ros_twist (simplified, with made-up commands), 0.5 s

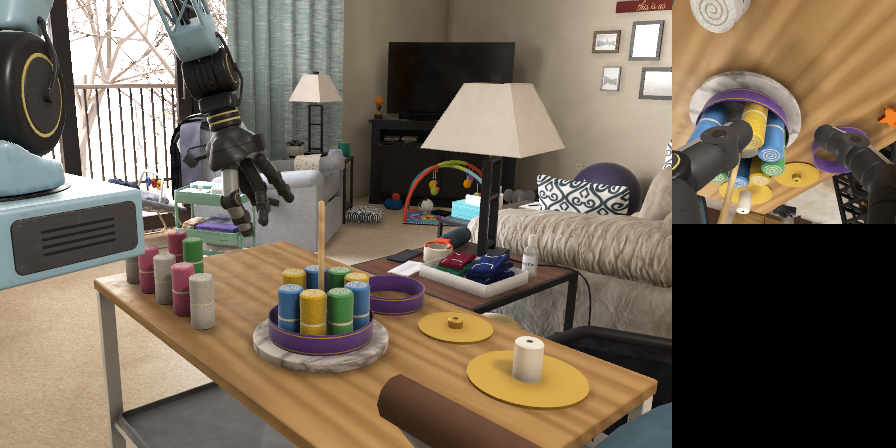R 554 103 198, 12 -26 -96, 92 40 0, 54, tips 0 -40 176, 30 119 162, 0 38 178, -30 124 157. Camera -226 -736 473, 75 61 -24, 64 -77 1

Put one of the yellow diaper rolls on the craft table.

twist: {linear: {x: -0.016, y: -0.166, z: -0.027}, angular: {x: 0.01, y: 0.00, z: 0.04}}
gripper: {position: 0.054}
thumb: {thumb_x: 0.000, thumb_y: 0.000, thumb_z: 0.000}
index: {index_x: 0.000, index_y: 0.000, index_z: 0.000}
middle: {middle_x: 0.000, middle_y: 0.000, middle_z: 0.000}
ring: {ring_x: 0.000, ring_y: 0.000, ring_z: 0.000}
